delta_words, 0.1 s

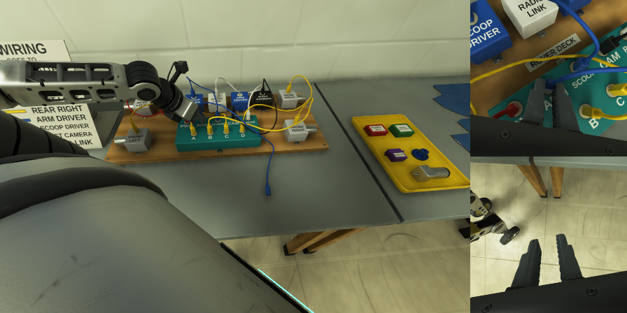R 509 249 -38, -11 95 28, 93 0 37, 21. L -112 370 430, 37 82 43, 76 0 -65, 11. Base. Head 35 53. Camera 449, 0 80 60, 100 0 0

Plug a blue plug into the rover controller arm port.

R near 1 tipaway 0 L up 2 near 1 tipaway 0 close 10 B500500500 E500500
